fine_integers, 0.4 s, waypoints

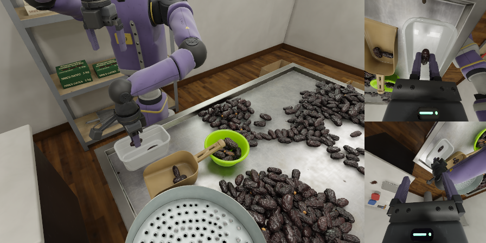R 323 57 342, 0 0 -100, 0 100 0, 68. L 412 113 85, 0 0 -100, -70 -72 0, 16. Camera 792 362 536, -72 -19 -66, -21 98 -4
32302,5699,34187,-8,-31386,22,6800,41156,11318,8518,29095,-11819,28,1599

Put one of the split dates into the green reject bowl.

32264,5767,34199,-8,-31403,15,6800,38596,19360,12253,29595,-10524,-22,1465
